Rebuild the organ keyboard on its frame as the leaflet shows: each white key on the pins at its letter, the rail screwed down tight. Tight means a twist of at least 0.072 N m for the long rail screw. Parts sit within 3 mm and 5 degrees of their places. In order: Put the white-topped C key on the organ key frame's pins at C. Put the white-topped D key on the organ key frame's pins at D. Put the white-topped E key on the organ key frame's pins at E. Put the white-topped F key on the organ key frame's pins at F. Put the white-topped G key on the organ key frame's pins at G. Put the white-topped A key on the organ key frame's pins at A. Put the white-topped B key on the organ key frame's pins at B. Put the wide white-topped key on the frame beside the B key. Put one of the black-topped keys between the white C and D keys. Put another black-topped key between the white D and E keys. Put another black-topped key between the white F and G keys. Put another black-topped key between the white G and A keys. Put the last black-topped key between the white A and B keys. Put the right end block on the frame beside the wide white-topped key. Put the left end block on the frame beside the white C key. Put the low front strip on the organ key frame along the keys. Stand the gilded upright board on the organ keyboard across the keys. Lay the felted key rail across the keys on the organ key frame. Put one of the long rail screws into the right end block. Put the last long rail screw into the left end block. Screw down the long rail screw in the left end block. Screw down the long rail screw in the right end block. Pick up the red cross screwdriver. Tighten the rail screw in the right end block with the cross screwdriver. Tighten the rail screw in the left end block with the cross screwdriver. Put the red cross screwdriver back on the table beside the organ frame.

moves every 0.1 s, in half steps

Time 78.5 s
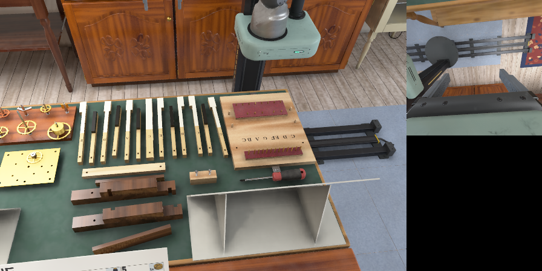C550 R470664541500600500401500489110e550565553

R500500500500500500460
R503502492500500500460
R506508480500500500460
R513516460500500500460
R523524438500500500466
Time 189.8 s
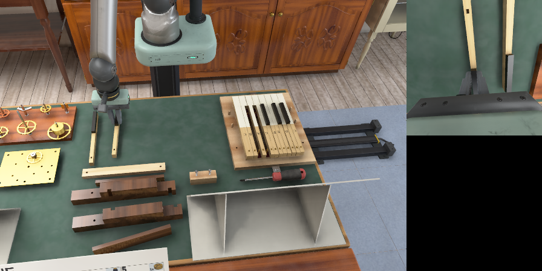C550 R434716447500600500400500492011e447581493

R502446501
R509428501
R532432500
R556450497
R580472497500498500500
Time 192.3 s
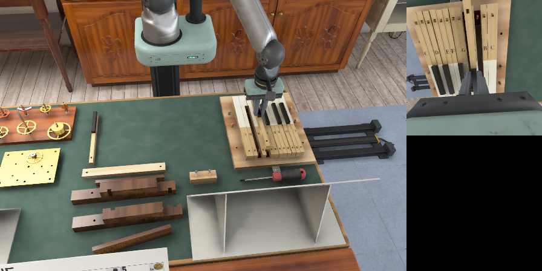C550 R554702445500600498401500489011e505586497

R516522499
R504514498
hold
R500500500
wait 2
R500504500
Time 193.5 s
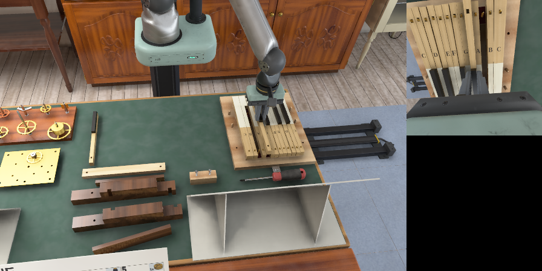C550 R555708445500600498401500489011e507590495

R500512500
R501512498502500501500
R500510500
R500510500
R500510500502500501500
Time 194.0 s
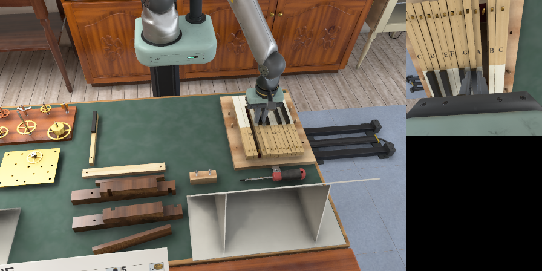C550 R555711445500600499401500489011e508591494

R499510497
hold
R500502500
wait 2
R500502500501500498515
R500502500501500498504
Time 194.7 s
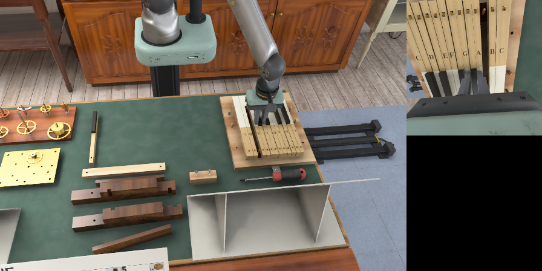C550 R555712444500600500401500489025e508592493

R502498501
R502486501
R494472501500500500508
R479460498
R458460498
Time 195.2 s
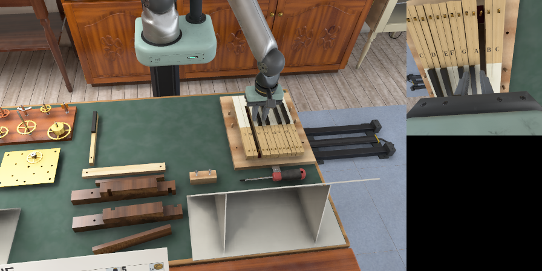C550 R553706445500600500401500488023e506589495

R431476499
R409492498
R397500498
R395500498
R395500498
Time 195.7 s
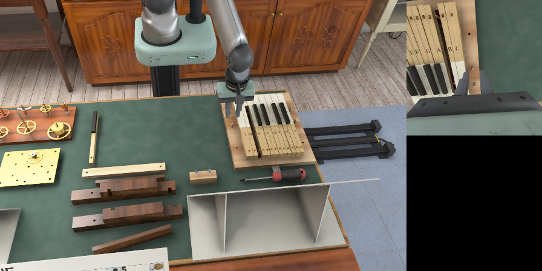C550 R529703444500600500401500488023e492581497

R396500496499498502500
R396502496
R395502498e443486502
R395500498e443488502
R395500498e451490505
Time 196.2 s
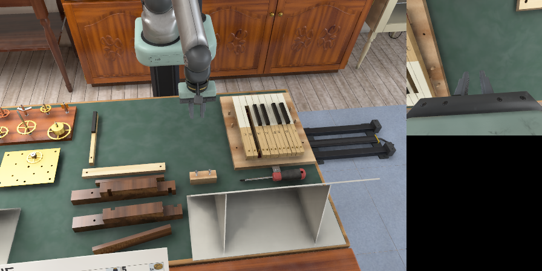C550 R499703442500600500401500488023e477577498

R396502499
R396500496
R395500498
R395502498
R396502496
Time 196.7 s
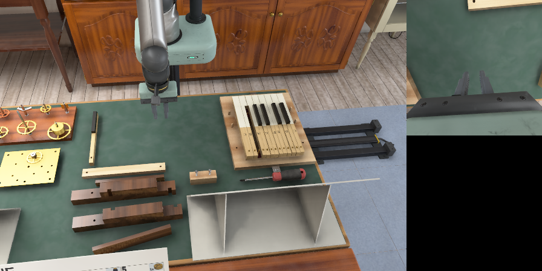C550 R470704441500600500401500488023e464575499

R396500496500498500500
R395500498
R395500498
R397502498
R397502498
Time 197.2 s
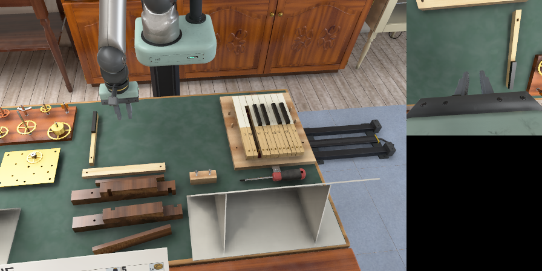C550 R441704440500600500401500487023e451577499

R395500498
R400502497
R417510497
R441520498
R468526500
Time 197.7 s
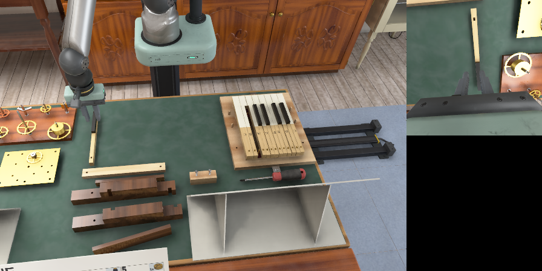C550 R416706439500600500401500487023e439581497

R490524500
R498514499
hold
hold
R500506500
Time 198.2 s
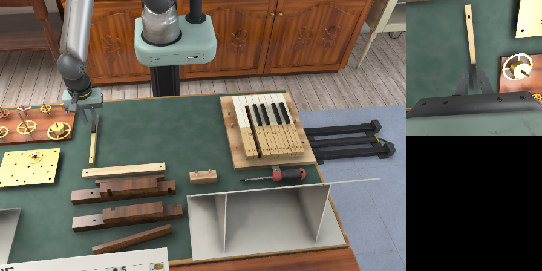C550 R415709439500600500401500487023e437583495

R500516500
R500528500
R501534498
R500530500
R500520500
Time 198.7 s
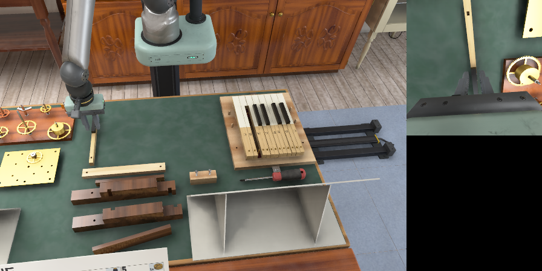C550 R415716439500600500401500487023e436587491

R502510501
hold
R500500500
R500500500500500500477
hold
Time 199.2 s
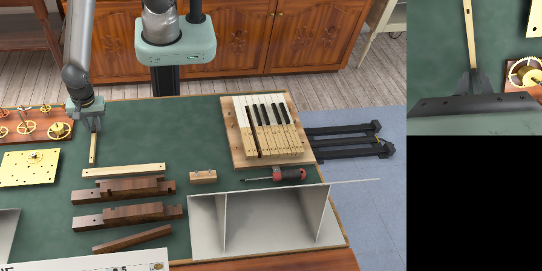C550 R415718439500600500401500487018e436587490

hold
hold
R500498500
R500486500
R500470500
R502446501
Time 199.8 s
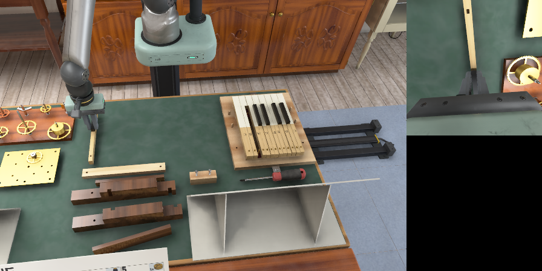C550 R415714439500600500401500487011e436585492

R507428500
R530432501
R558450501
R582474500
R598492502
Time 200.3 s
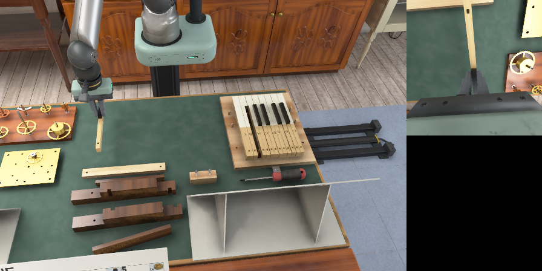C550 R427700440500600499401500487011e446577501

R605500502
R605500502
R604500504
R605500502
R605500502
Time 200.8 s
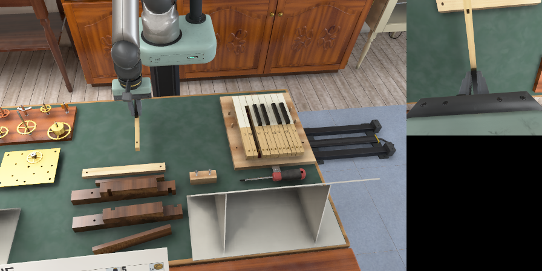C550 R456700441500600500401500487011e459574502

R605500502
R605500502498502499500
R605500502
R603500502
R604500501
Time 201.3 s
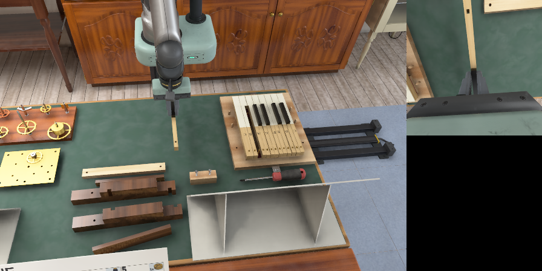C550 R486700442500600499401500488011e471574501

R605500502
R605500502
R605500502
R604502504
R604500504498500499500
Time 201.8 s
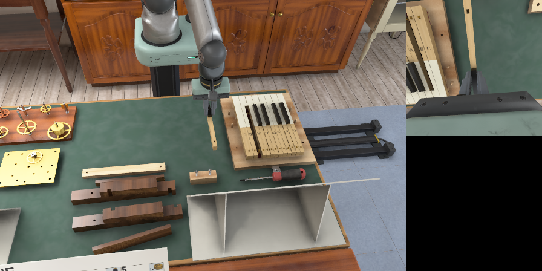C550 R515700443500600499401500488011e484577499

R604500501
R604500501
R603502502
R588506502
R569510501
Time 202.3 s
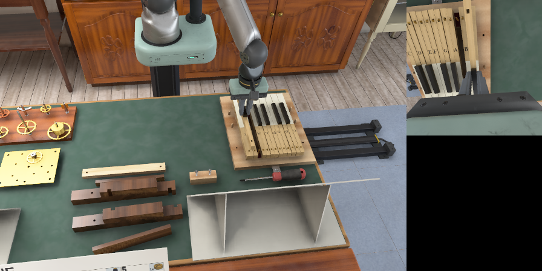C550 R543700444500600498401500488011e498583497

R540518501
R516524501
R504516498
R500504500
hold
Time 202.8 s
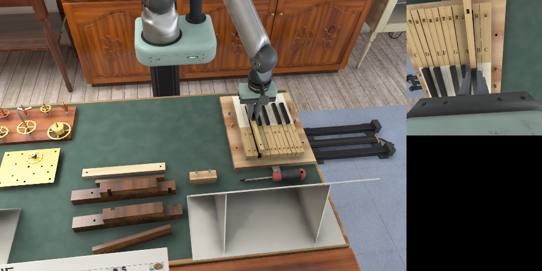C550 R549704444500600498401500488011e502587495

hold
R501506498
R501508498
R500506500
hold
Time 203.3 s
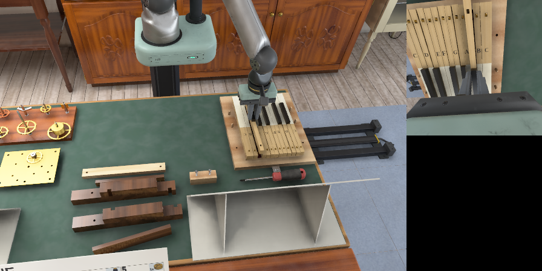C550 R549706444500600498401500488011e503587495

hold
hold
R500502500
R500506500
R500510500
R500512500
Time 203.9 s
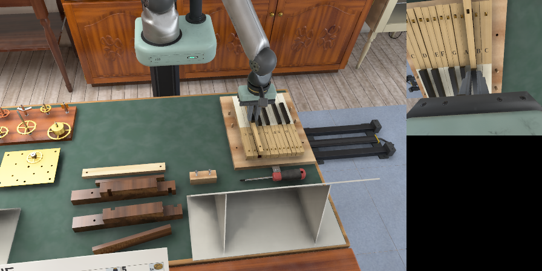C550 R548707444500600498401500488011e503588494

R500512500
R500512500
R500510500
R500510500502500501500
R500512500
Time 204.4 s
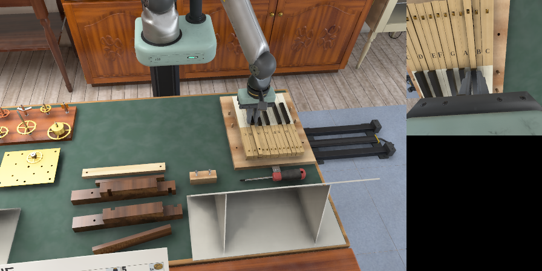C550 R548710444500600499401500488011e504589493

R501512498
hold
R500502500
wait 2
R500502500500500500514
R500502500500500500504
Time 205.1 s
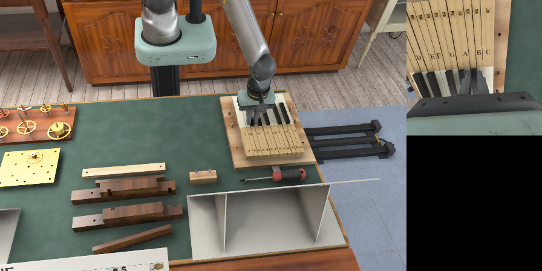C550 R548711444500600499401500488024e504590492

R500496500
R500484500
R495468497500500500531
R483458489500502500500e474480506
R470460480500508500500
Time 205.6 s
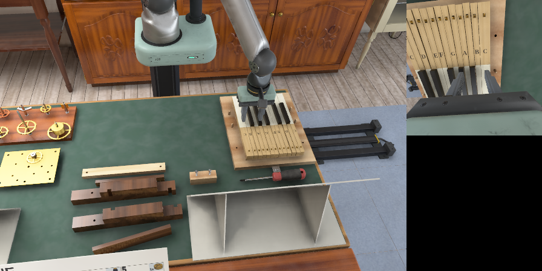C550 R547705443500600499401500489046e501587494

R458476473500522500500
R449490465500532500500
R435494458500534500500
R425494451500536500500
R423494450500536500500
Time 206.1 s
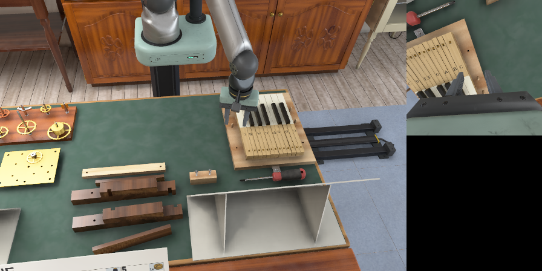C550 R531701432500600499401500517046e494585492

R423494450500536500500
R423494450500536500500
R425494451500536500500
R423496450500536500500
R423494450500536500500
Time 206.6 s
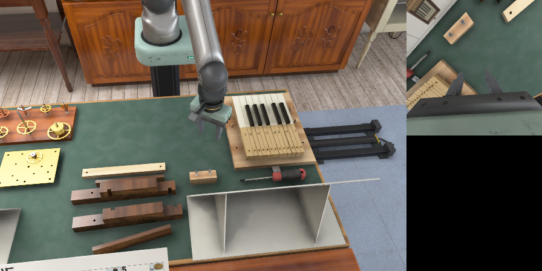C550 R510700418500600500413500550046e487587487

R423494450500534500500
R425494451500534500500
R425494451500536500500
R423494450500536500500
R423494450500536500500
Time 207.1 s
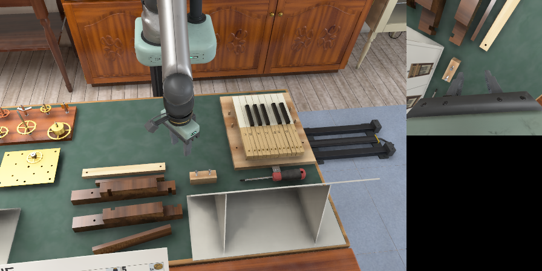C550 R489698403500600500435500576046e481592480

R425494451500536500500
R425494451499536502500
R423496450499534502500
R423494450500534500500
R428496453500536500500
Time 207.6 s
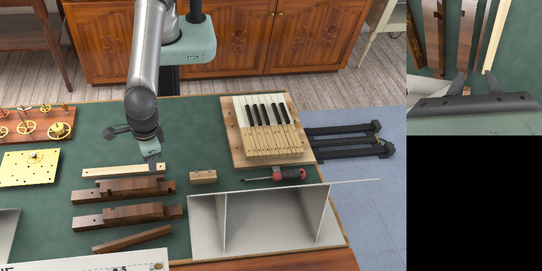C550 R468696389500600500465500594046e473601471

R439498461500536500500
R452504467500530500500
R459520472499518502500
R470534480497508501500
R483536489498502499500
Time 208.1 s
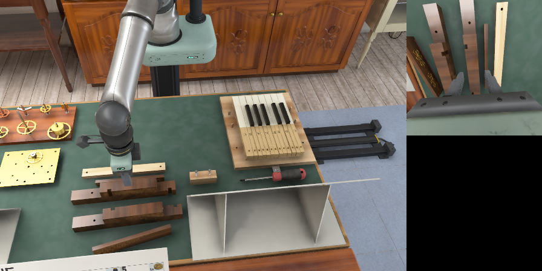C550 R455700380500600500487500599046e468612465

R495526497
R500514500
hold
hold
R500510500
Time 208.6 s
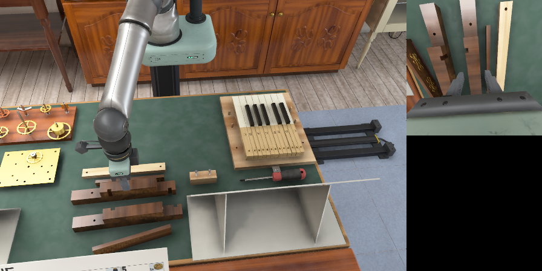C550 R454703380500600500487500599046e467614464

R500520500
R503534499
R502542501
R500536500
R500524500
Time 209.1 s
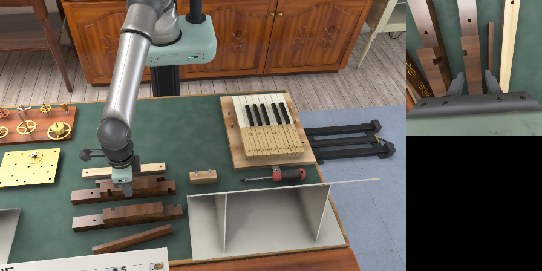C550 R454712380500600500487500599046e467618462

R500514500
hold
hold
R500498500500498500460
R500500500500498500460
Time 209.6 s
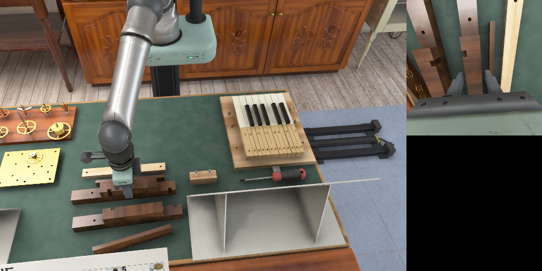C550 R454714380500600500486500599038e467618461

R500500500500500500462
hold
R500498500
R498486499
R496468499
R493440500
